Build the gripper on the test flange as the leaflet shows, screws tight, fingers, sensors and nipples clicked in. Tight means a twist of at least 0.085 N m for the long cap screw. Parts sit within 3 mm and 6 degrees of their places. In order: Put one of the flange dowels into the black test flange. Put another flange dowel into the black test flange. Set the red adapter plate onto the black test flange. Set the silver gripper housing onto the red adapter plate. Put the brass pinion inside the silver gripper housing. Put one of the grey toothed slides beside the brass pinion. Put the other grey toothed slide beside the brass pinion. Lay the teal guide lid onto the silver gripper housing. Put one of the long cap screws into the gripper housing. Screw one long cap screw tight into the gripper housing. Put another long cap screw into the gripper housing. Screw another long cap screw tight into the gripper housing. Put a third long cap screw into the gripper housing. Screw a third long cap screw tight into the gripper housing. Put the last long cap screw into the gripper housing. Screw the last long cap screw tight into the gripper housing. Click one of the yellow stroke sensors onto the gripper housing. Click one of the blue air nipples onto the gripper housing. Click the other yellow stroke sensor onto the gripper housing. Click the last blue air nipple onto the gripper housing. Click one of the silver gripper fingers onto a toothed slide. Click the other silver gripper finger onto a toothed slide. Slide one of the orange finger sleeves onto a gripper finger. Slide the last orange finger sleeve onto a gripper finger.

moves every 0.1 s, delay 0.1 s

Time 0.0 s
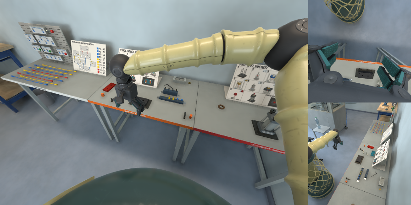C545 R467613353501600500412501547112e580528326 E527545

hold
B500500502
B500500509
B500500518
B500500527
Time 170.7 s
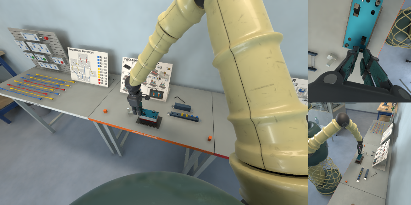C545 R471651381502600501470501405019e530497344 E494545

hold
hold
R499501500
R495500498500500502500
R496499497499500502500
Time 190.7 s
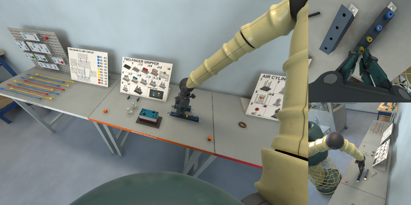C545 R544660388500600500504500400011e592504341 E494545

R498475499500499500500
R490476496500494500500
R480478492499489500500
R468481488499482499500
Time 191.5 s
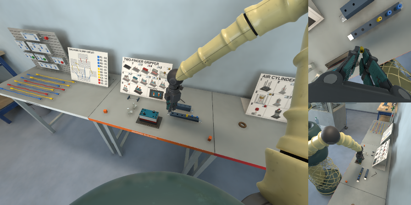C545 R522642380501600501547500412011e590495336 E494545

R450495481499470501500
R452499481499472501500
R457503483500475501500
R468505487500481501500
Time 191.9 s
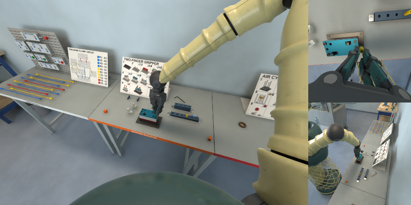C545 R498641371501600501583500444011e576498342 E494545

R480505492500488501500
R491503496
R498501499500499500500
hold
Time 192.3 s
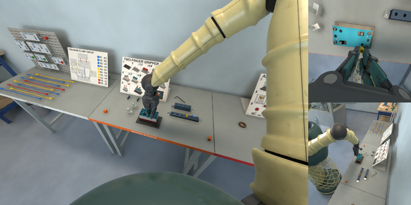C545 R493643369500600501588500453011e573499344 E494545

hold
R501501501
R502502503
R502503503
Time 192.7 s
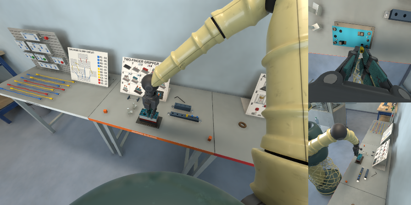C545 R493643369500600501588500453011e573500344 E494545

R501505502
R501506501
R500507500
R499507500
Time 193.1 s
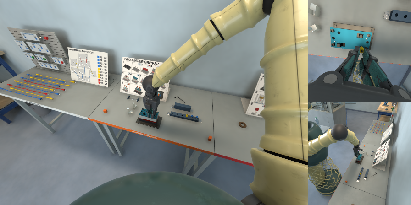C545 R494645370500600501588500453011e573501345 E494545

R499508500
R500508500
R500507500
R500505500
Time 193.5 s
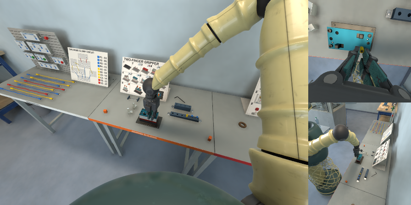C545 R494649370500600501588500453011e571503347 E494545

hold
R500504500499500500500
hold
hold
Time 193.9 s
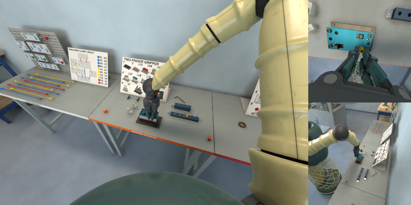C545 R494649370500600501588500453011e571503347 E494545

R500502500
R500500500
R500499500
hold
hold
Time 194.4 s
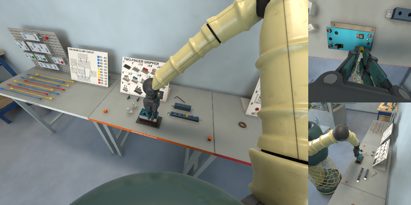C545 R494649370500600500588500453011e571503347 E494545

R499498500500500500514
R499498500500500500510
R500499500
hold
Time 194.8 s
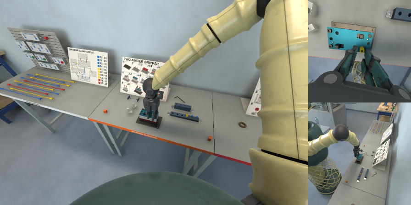C545 R494648370500600500588500453021e571503347 E494545

R500498500
R500494499
R500488499
R501481500
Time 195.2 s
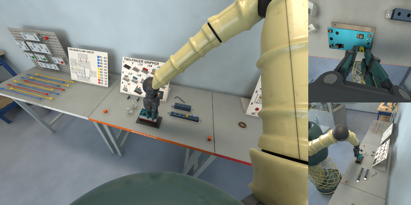C545 R494647370500600500588500453021e573501346 E494545

R507480501
R519484502500498500500
R533490503500497500505
R545497504500497500500
